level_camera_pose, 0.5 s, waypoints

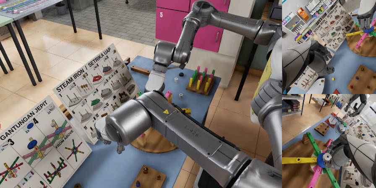R 52 670 701, 0 100 1, -46 1 -89, 24, tips 15 28 134, 26 68 135, 7 68 135, -11 46 61. L -91 560 412, 0 100 0, 61 0 -79, 32, tips 15 -27 134, 25 -75 135, 7 -75 135, -11 -44 71. Base. Camera 804, -1 66 76, 100 2 0
R513668425500600501454501411024t500500500i500500500m500500500r500500500 L477640353500600500561500421032t500500500i500500500m500500500r500500500 B500500500

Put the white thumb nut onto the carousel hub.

R513668426500600501454501411008t499507498i500495498m500497499 Lt500501500i500501500
